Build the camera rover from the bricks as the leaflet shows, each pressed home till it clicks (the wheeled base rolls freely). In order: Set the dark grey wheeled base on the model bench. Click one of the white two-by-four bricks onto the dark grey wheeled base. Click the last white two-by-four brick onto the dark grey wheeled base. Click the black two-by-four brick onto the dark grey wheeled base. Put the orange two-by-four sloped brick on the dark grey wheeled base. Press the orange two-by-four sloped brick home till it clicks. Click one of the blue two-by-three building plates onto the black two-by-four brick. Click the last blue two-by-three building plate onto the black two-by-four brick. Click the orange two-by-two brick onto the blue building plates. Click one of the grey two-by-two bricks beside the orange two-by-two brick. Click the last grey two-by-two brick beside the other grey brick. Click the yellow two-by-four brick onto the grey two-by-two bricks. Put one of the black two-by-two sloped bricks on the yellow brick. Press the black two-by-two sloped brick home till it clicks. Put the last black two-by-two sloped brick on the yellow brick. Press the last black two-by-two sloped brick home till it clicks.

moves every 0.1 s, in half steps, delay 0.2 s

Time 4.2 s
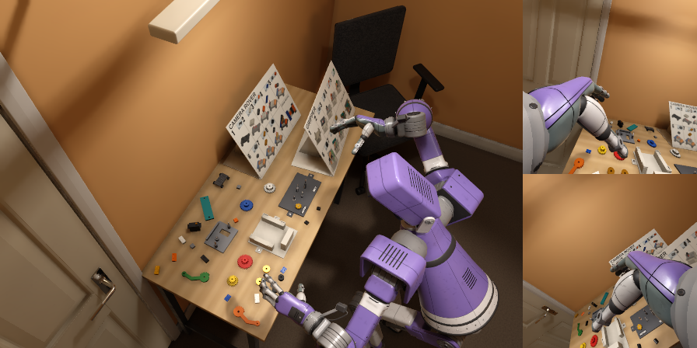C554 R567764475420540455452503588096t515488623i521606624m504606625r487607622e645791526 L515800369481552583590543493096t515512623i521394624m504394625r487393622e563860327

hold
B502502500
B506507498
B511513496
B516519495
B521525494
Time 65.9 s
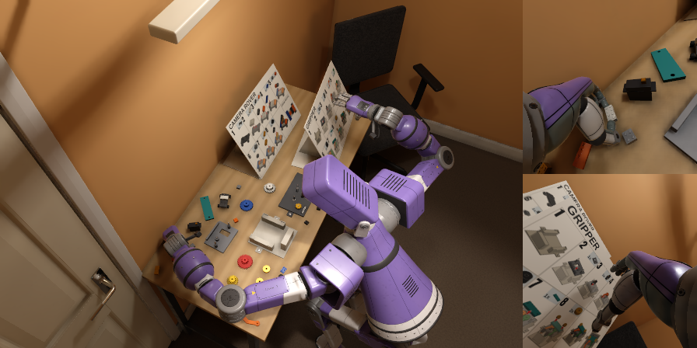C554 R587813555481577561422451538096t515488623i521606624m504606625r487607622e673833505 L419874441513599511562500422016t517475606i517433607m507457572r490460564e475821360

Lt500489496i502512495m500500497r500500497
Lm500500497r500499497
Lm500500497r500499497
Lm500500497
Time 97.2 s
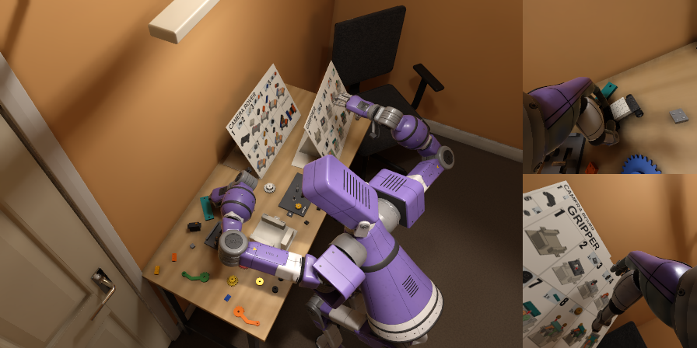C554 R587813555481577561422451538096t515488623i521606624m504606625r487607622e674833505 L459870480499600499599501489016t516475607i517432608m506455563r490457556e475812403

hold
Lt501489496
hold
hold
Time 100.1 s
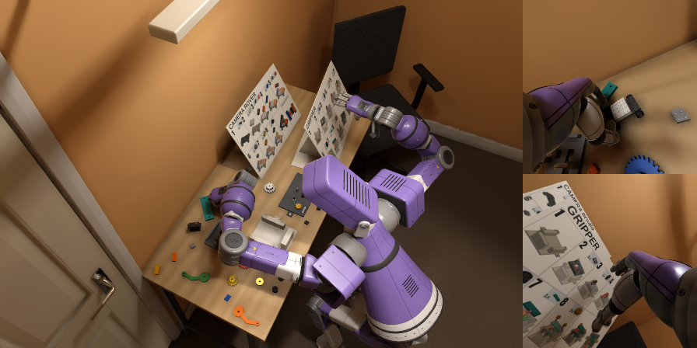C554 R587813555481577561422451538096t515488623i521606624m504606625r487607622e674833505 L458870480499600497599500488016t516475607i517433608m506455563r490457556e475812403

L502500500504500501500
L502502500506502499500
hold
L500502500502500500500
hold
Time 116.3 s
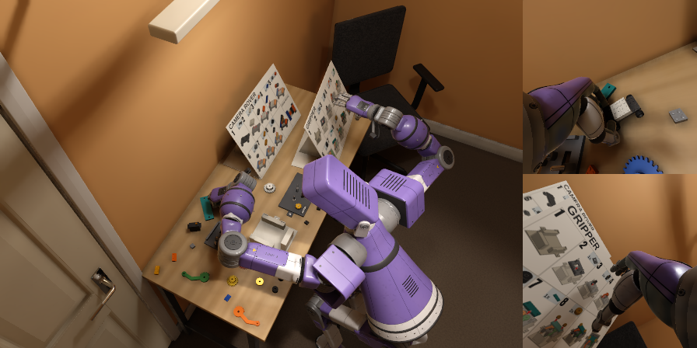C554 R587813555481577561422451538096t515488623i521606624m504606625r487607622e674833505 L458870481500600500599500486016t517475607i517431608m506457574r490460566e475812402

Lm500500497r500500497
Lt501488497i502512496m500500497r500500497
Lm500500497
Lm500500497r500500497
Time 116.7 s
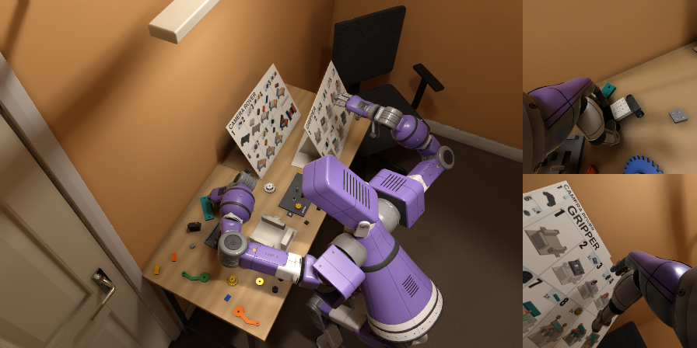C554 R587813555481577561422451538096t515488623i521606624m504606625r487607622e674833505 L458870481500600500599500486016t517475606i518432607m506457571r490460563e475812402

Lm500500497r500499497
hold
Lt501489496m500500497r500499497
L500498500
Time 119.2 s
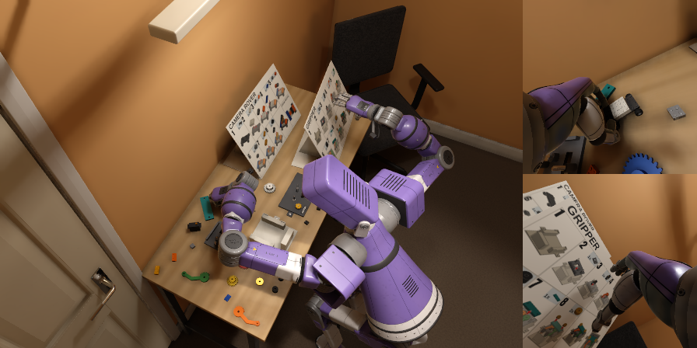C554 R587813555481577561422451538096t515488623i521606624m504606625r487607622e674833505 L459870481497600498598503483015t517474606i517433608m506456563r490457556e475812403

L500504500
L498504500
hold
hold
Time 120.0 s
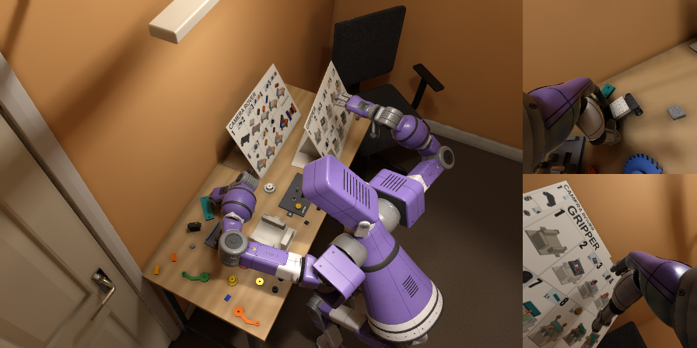C554 R587813555481577561422451538096t515488623i521606624m504606625r487607622e674833505 L459870481496600498598503483015t517474606i517433608m506456563r490457556e475812403

hold
hold
Lt500494498i501508496
Lt500498499i500502499
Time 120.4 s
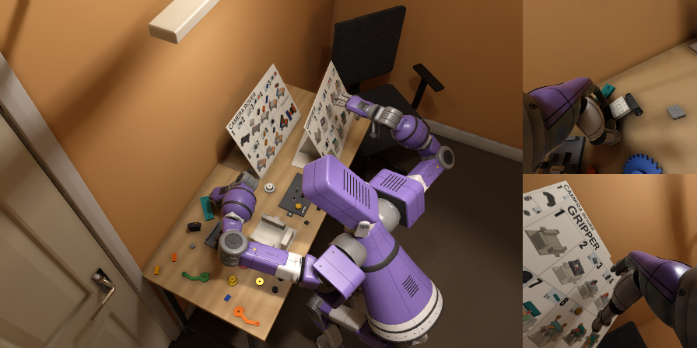C554 R587813555481577561422451538096t515488623i521606624m504606625r487607622e674833505 L459870481496600498598503483015t517474606i517433608m506456563r490457556e475812403

Lt500501500i500499500
Lt500502500i500499500
Lt500503500i500499500
Lt500503500i500498500
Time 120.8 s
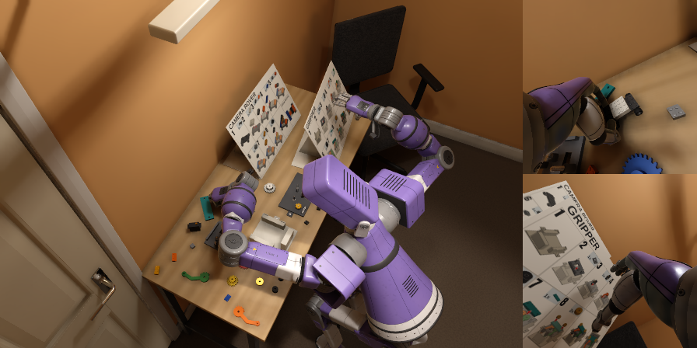C554 R587813555481577561422451538096t515488623i521606624m504606625r487607622e674833505 L459870481496600498598503483016t518474606i517431608m506456563r490457556e475812403

Lt499505500i499495500m500501503r500501502
Lt499503500m500501506r500501505
Lt499501500i500498500m500500506r500502506
Lm500500506r500502506
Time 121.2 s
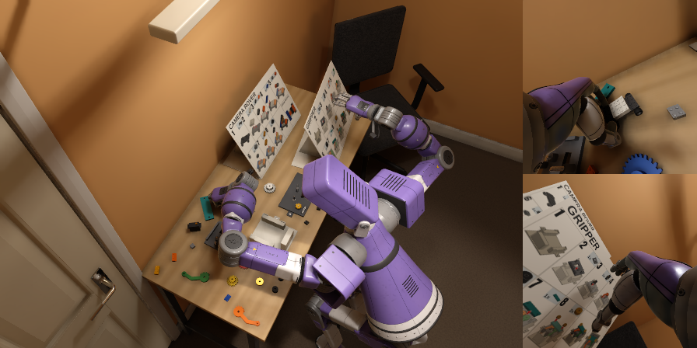C554 R587813555481577561422451538096t515488623i521606624m504606625r487607622e674833505 L459870481496600498598503483022t517479606i517428608m506456563r490458556e475812403

Lm500500506r500501505
hold
hold
Lr500500501
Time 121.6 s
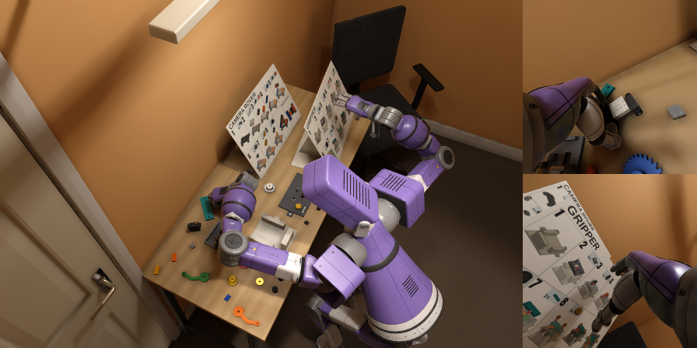C554 R587813555481577561422451538096t515488623i521606624m504606625r487607622e674833505 L459870481496600498598503483023t516480606i517426608m506457572r490460564e475812403

hold
L500496500
L500490500
L500484500
L498484498
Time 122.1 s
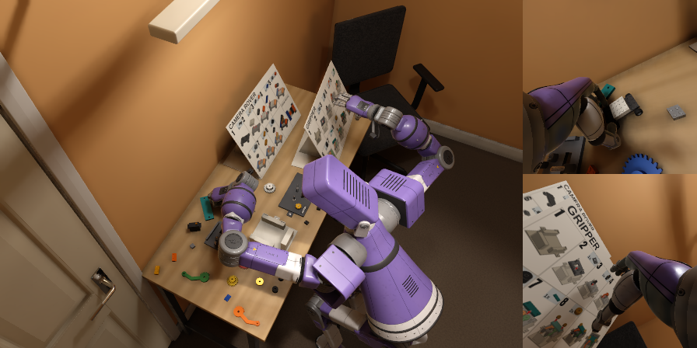C554 R587813555481577561422451538096t515488623i521606624m504606625r487607622e674833505 L459870481496600498598503483023t516480606i517426608m506457574r490460566e475812403

L499486494
L500492492
L499496496
hold
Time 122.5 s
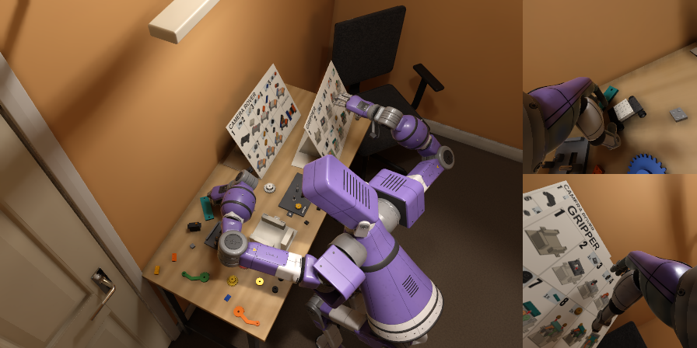C554 R587813555481577561422451538096t515488623i521606624m504606625r487607622e674833505 L458867480496600498598503483023t516480606i517426608m506457574r490460566e475811402

hold
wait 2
Lt500496500i500504500
L500502502502500500500t501490500i501510500
Lt501489500i501512500
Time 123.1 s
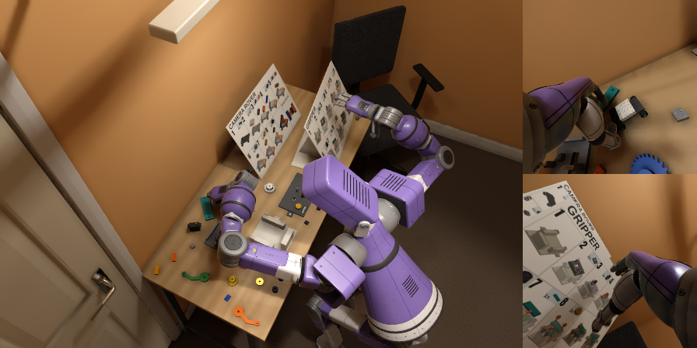C554 R587813555481577561422451538096t515488623i521606624m504606625r487607622e674833505 L458866480496600498598503483023t516480606i517426608m506457574r490460566e475811401

Lt501491500i501510500
L500500500502498502500
L500500502t500496500
L502502502t500505499i501504498
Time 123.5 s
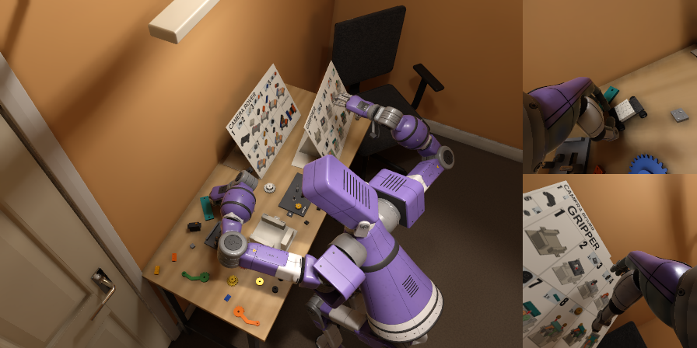C554 R587813555481577561422451538096t515488623i521606624m504606625r487607622e674833505 L458867480496600499598504483005t517468606i518439608m506457574r490460566e475811401

Lt501496496i502511494m500500498r500499498
L500500502502498500500t500499500i500500501m500500501r500499500
L500500502i499496502m500500501r500500501
Lt500501501i500497502
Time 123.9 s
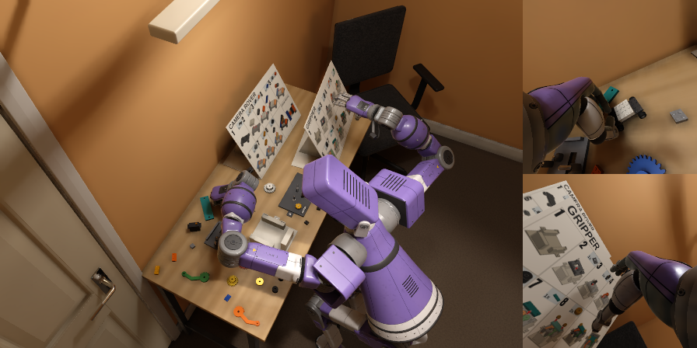C554 R587813555481577561422451538096t515488623i521606624m504606625r487607622e674833505 L458867480495600500599505484000t518466604i519447605m507457573r490459565e475811401

L500502502t500500501i500498501
L500506502502500500500
L500510500
L500516498
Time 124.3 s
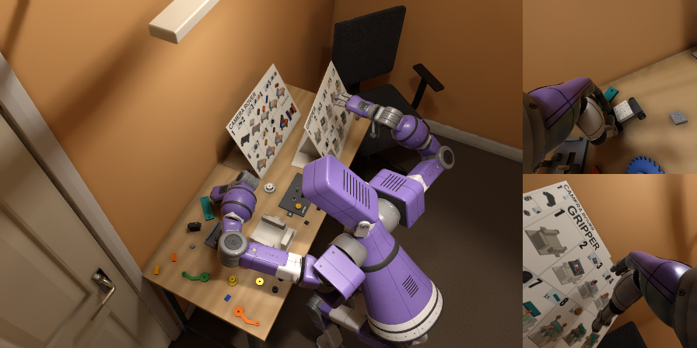C554 R587813555481577561422451538096t515488623i521606624m504606625r487607622e674833505 L458867481495600500599505485001t518466606i519442608m507457574r490460566e475811402

L500526498e501504506
L500534498t500500501
L498538498t500501502i499499501
L499540496t500502503i499498502
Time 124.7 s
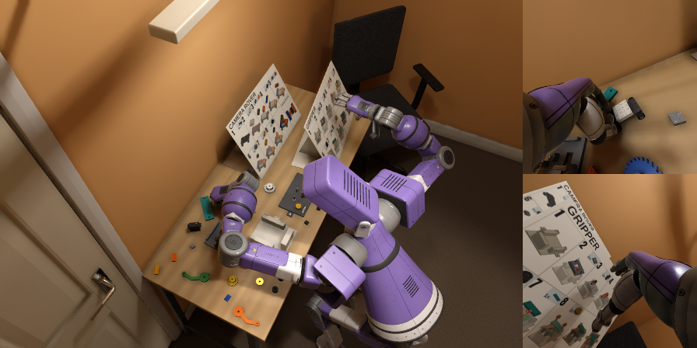C554 R587813555481577561422450538096t515488623i521606624m504606625r487607622e674833505 L458868481494600502599506485000t518463604i519442606m507457574r490460566e475811402

Lt500501502i499500501r500500499
Lt501498501i500503501m500500497r500500497
Lt501494499i501506499
Lt501494499i501507499m500500497r500500497
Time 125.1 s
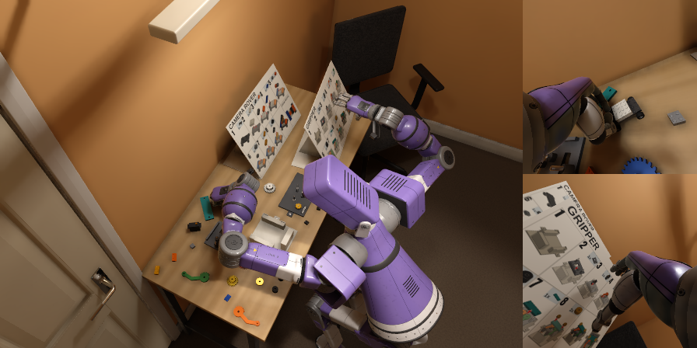C554 R588813555481577561422450538096t515488623i521606624m504606625r487607622e674833505 L458869481494600503599507485000t517461602i519443604m507457574r490460566e475812402

Lm500500497r500500497
Lt501498501i500503502m500500497r500500497
Lt501499502i500502503m500500497r500500497
Lt501500502i500501503m500500497r500499497
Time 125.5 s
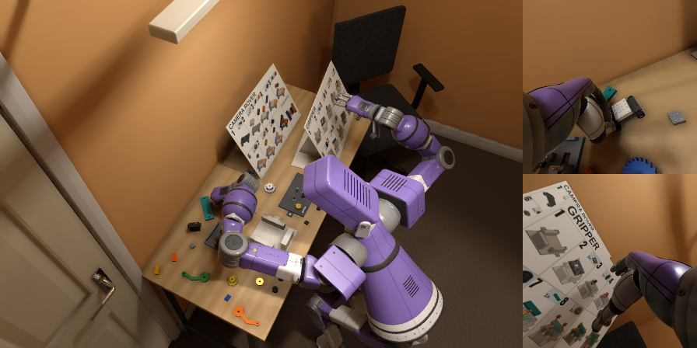C554 R588813555481577561422450538096t515488623i521606624m504606625r487607622e674833505 L458869481494600503599507485000t518458601i520446602m507456570r490460561e475812402

Lt500500503i499500504m500500497r500499497
Lt500501503i499499504m500500497
Lt500502504i499498504m500500497r500499498
L501524496t500503504m500499498
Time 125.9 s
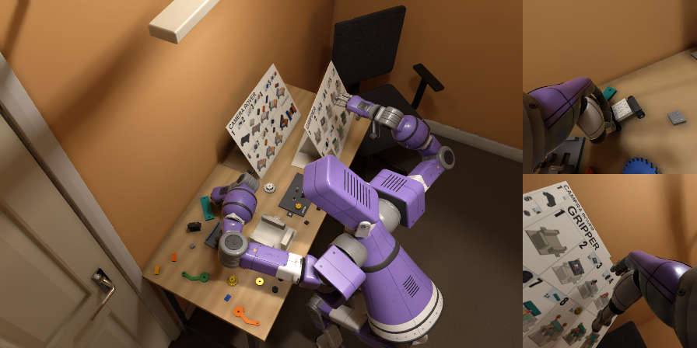C554 R588813555481577561422450538096t515488623i521606624m504606625r487607622e674833505 L458869481494600503599507485000t518459601i520447602m507456566r490459558e475812402

L501514496m500499500r500499500
L500506498i499498504r500500501
L500500498t500504504i499497504m500500502r500500502
L498496498m500501503r500501503
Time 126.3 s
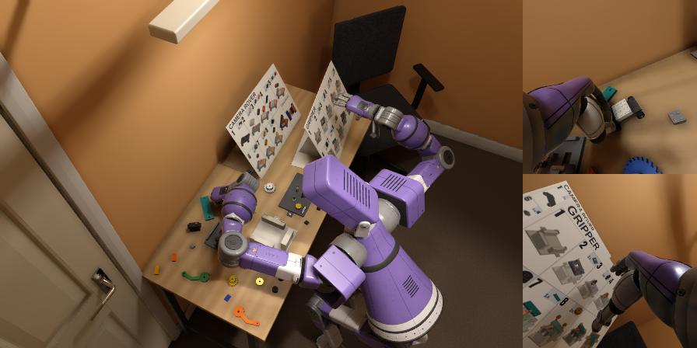C554 R587813555481577561422451538096t515488623i521606624m504606625r487607622e674833505 L458869481494600502599506485000t517459602i519446604m507455564r490458557e475812402

L498492498t500503502i499497502m500501504r500501503
L498486489499500496500m500500504r500501503
L496480481497500493500t500503501i500498501m500502505r500501506
L496486481497500493500
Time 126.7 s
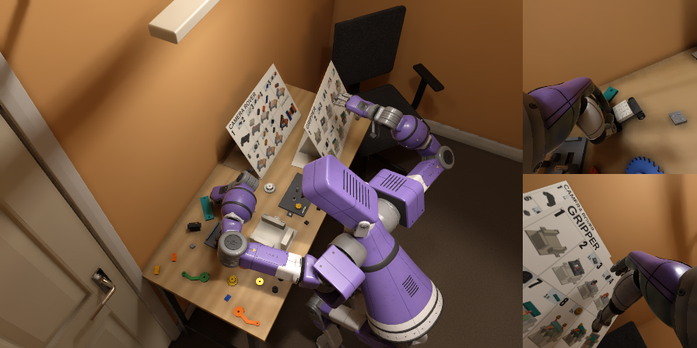C554 R587813555481577561422451538096t515488623i521606624m504606625r487607622e674833505 L458867481495600501599505485000t517462606i519443607m507457568r490459560e475811401

L497494485499500494500m499501503
L500498492m499498503
Lm500499501r500500501
L500500500m500499501
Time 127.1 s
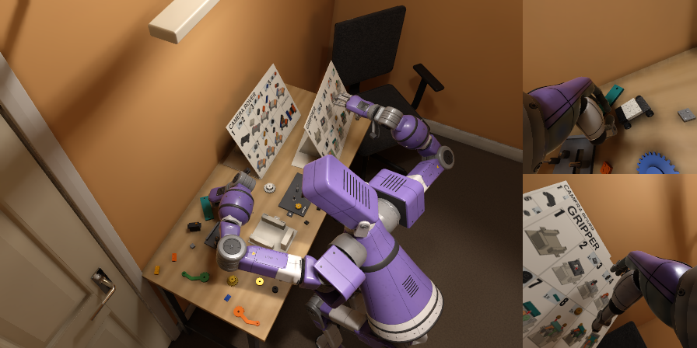C554 R587813555481577561422451538096t515488623i521606624m504606625r487607622e674833505 L458865477500600500599500485000t517465607i519441608m506458572r490460565e474810398

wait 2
L493484492500504500500t500505500i499495500
L487468483502512502500t500510500i499489499
L475460466507524508500t499514501i498486500e493486435
L462466449509534514500t499511501e496492405
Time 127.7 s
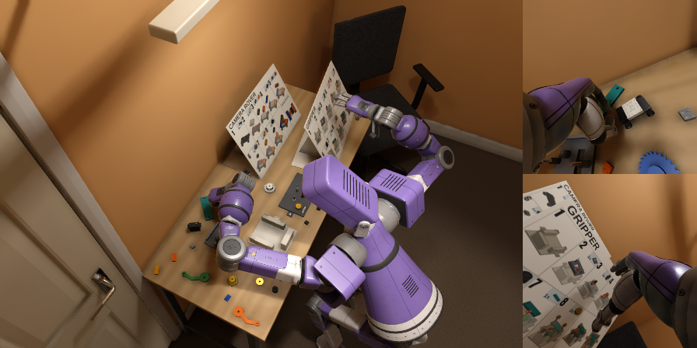C554 R587813556481577561422451538096t515488623i521606624m504606625r487607622e674833505 L457863476500600500599500484003t517466607i518440608m506457574r490460566e474810396

L450474436508542518500t499506500i499495500e501504382
L447484430506546518500t500502499e509514379
L442490426503550517500
L440494426497552516500
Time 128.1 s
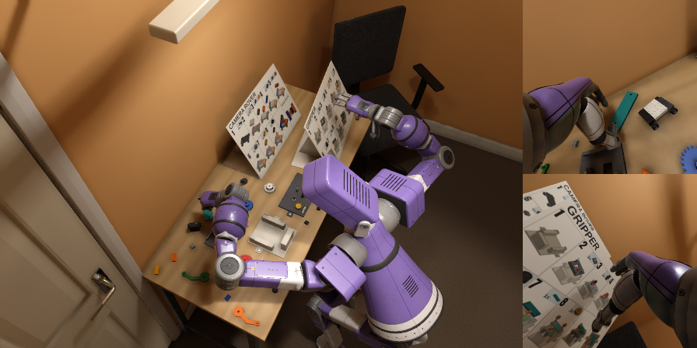C554 R587813555481577561422451538096t515488623i521606624m504606625r487607622e674833505 L449856467492599506592510462024t516480607i517426608m506457574r490460566e473808378

L440500426494550511500
L438504426490550508500
L438508426487552503500
L436512425484552499500
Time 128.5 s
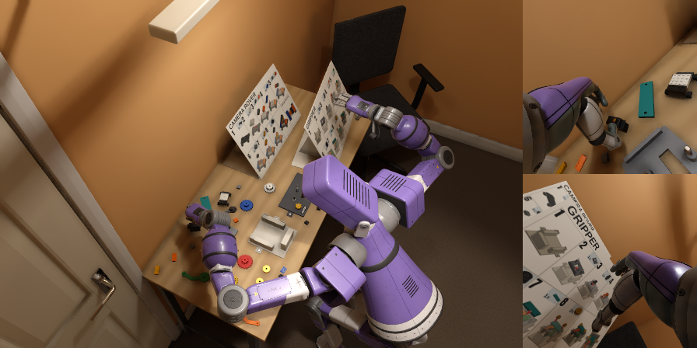C554 R587813555481577561422451538096t515488623i521606624m504606625r487607622e674833505 L436855451484598510569518430024t517481606i516426608m506457574r490460566e477813355

L437518429485550493500
L441522432486550487500
L447528440489546485500e480498545
L452532447491540486500
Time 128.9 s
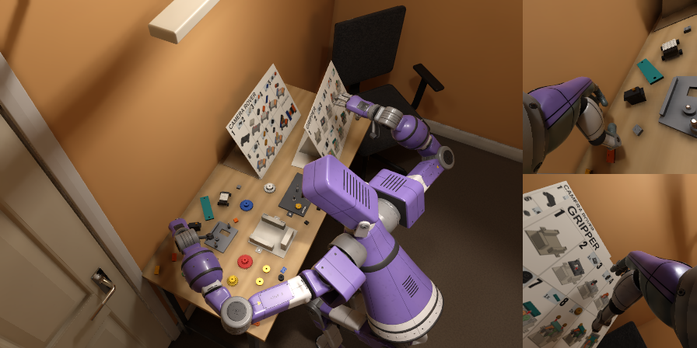C554 R587813555481577561422451538096t515488623i521606624m504606625r487607622e674833505 L422857435488599505539509408024t517481606i516426608m506457574r490460566e479815350

L463534462494530489500
L479536475497520493500
L489528485
L495516495
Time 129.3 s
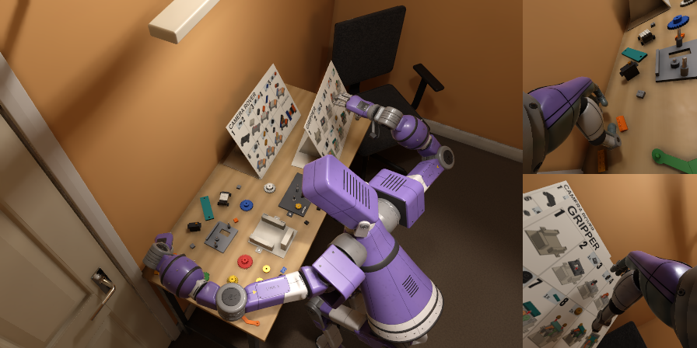C554 R587813555481577561422451538096t515488623i521606624m504606625r487607622e674833505 L413864424499600501511501401024t517481606i516426608m506457574r490460566e475816362

hold
hold
hold
hold
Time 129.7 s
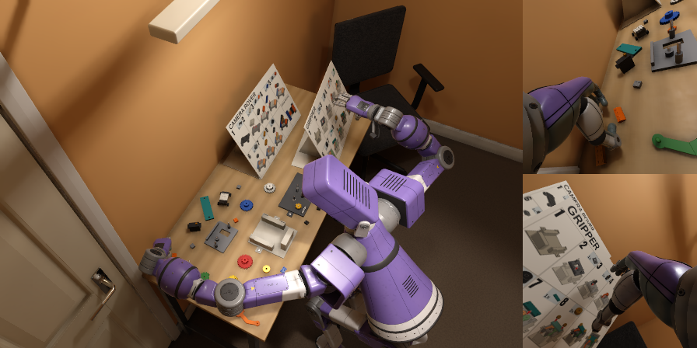C554 R587813555481577561422451538096t515488623i521606624m504606625r487607622e674833505 L411868422500600500507500400024t517481606i516426608m506457574r490460566e474818365

L500500500500502500500
hold
hold
L511514506
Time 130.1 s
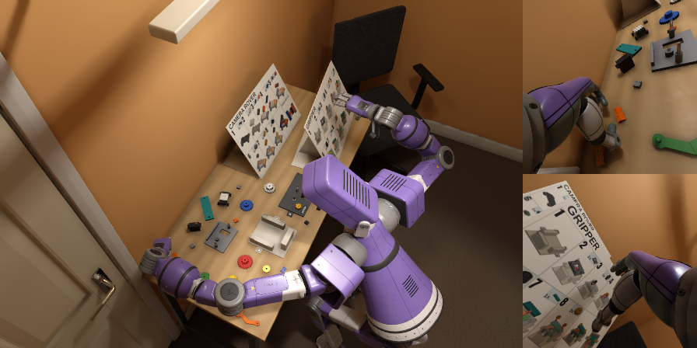C554 R587813555481577561422451538096t515488623i521606624m504606625r487607622e674833505 L411868422500600500506500400024t517481606i516426608m506457574r490460566e474818365

L518528510500502500500
L511528506
L503522503
L500516500
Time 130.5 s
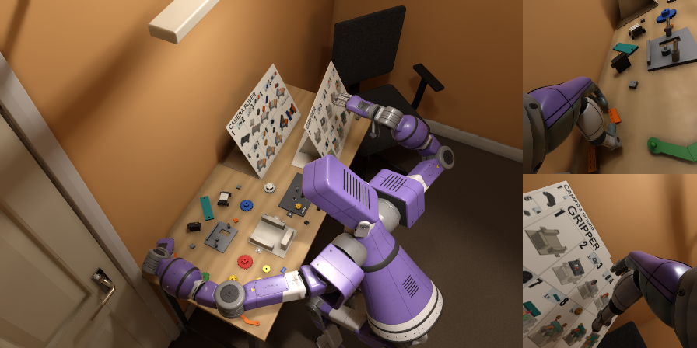C554 R587813555481577561422451538096t515488623i521606624m504606625r487607622e674833505 L413872423500600500505500400024t517481606i516426608m506457574r490460566e475819363

L500510500
L500506500
hold
hold
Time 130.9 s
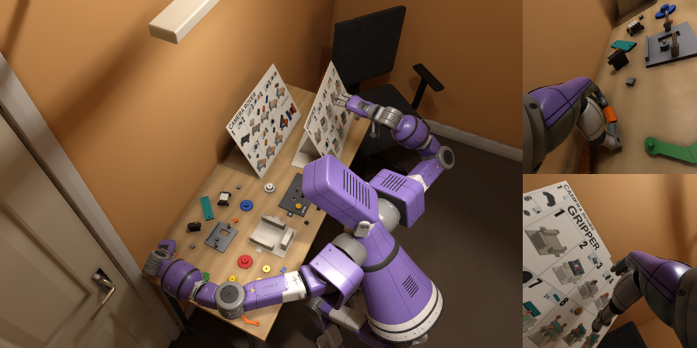C554 R587813555481577561422451538096t515488623i521606624m504606625r487607622e674833505 L413874424500600501505501400024t517481606i516426607m506457574r490460566e475821363

hold
Li500499501
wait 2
Lt500496500i500504501
hold
Li500505500
Lt500497500i500505500
Li500505500
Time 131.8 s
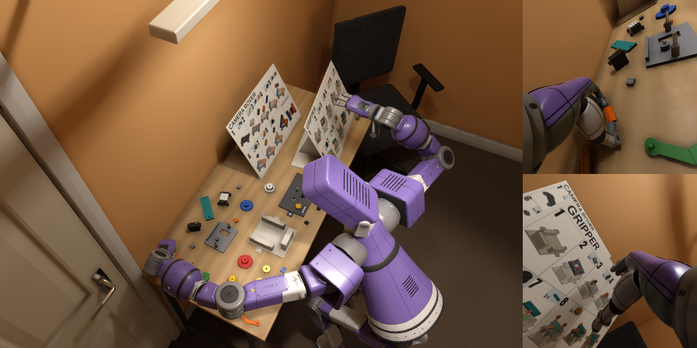C554 R587813556481577561422451538096t515488623i521606624m504606625r487607622e674833505 L413874424500600501505501400019t517477606i517429608m506457574r490460566e475821363

Lt501500500i500500501
Lt500499499i500502499r500500499
Lt500496498i501505498m500500497r500500497
Lt500493498i501507497
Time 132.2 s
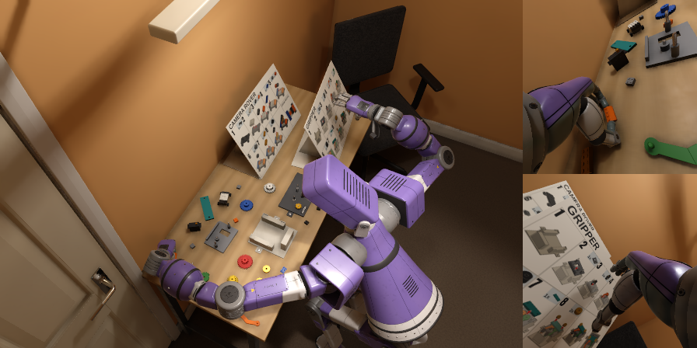C554 R587813555481577561422451538096t515488623i521606624m504606625r487607622e674833505 L413874424500600501505501400017t517477606i517432607m506457574r490460566e475821363

Li501506498m500500497r500500497
Lt500493498i501508498m500500497r500500497
Lm500500497
Lm500500497r500500497
hold
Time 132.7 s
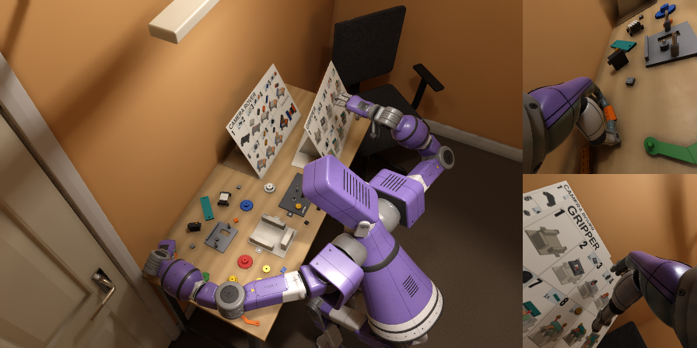C554 R587813555481577561422451538096t515488623i521606624m504606625r487607622e674833505 L413874424500600500505500400016t517475606i517432607m506457570r490460562e475821363

Lm500500497r500499497
hold
L500502500m500500497r500499498
L500498500
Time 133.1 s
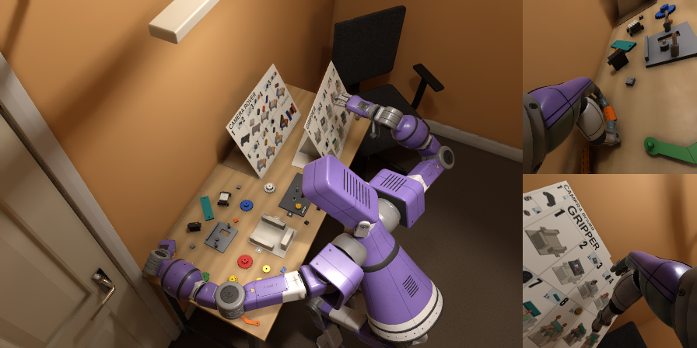C554 R587813555481577561422451538096t515488623i521606624m504606625r487607622e674833505 L413874424500600501505501400015t517475606i517432607m506457566r490459559e475821363

L500492500m500499498r500499499
L500484500
L500480500
L500480500
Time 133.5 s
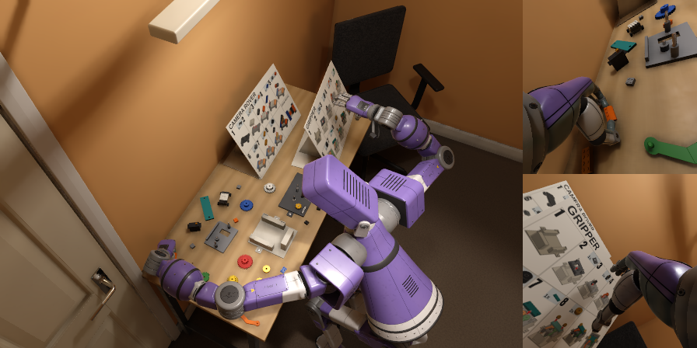C554 R587813555481577561422451538096t515488623i521606624m504606625r487607622e674833505 L413874424500600500505500400016t517475606i517432608m506456563r490458557e475821363

L500486500
hold
hold
hold
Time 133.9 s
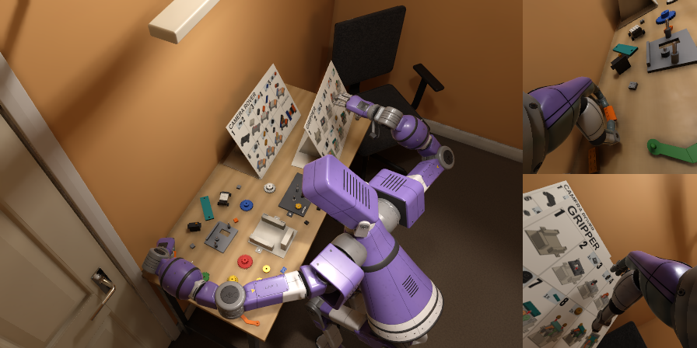C554 R587813555481577561422451538096t515488623i521606624m504606625r487607622e674833505 L413870423500600500505500400016t517475606i517432608m506456563r490457556e475819363

L503482505500498500500
L508462512500494502500
L520450529503484507500
L533448546505472513500e517476450
